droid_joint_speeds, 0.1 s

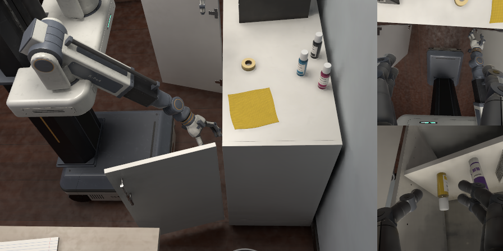R joints -5 42 96 -74 -15 4, 539 -188 565, 60 -20 -77, 35 94 3, 54, tips 0 -36 146, 12 35 146, -12 35 147. L joints -10 112 106 0 -112 100, 530 83 1093, 0 0 -100, 0 -100 0, 126, tips 0 75 145, 12 -74 147, -12 -74 147. Torso joints 630. Camera 642 -1056 2014, -12 54 -83, 99 5 -11

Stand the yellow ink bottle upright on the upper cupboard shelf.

done
